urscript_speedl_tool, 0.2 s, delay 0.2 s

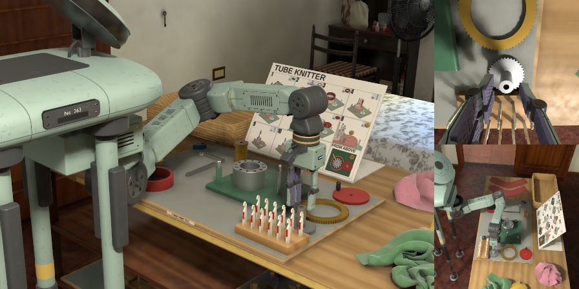R 214 672 1451, 0 100 0, 73 0 -68, 38. Base. Camera 763, 0 34 94, 100 -1 0

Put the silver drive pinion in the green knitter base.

speedl(in_tool([0.001, -0.001, 0.054, 0.00, 0.00, 0.00]), a=5)
rq_move(175)
set_base([0.000, 0.000, 0.00])
